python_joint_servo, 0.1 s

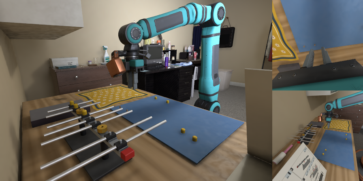R joints 21 1 106 0 73 -10, 616 -215 142, 0 0 -100, 19 98 0, 26. Base. Camera 1112 200 303, -75 -60 -27, -62 79 -3
arm.servo_j([0.370, 0.016, 1.849, 0.000, 1.273, -0.180])
arm.gripper.move(0.026)
base.move(0.000, 0.000, 0.000)

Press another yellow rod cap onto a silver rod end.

arm.servo_j([0.426, -0.091, 1.971, 0.001, 1.259, -0.237])
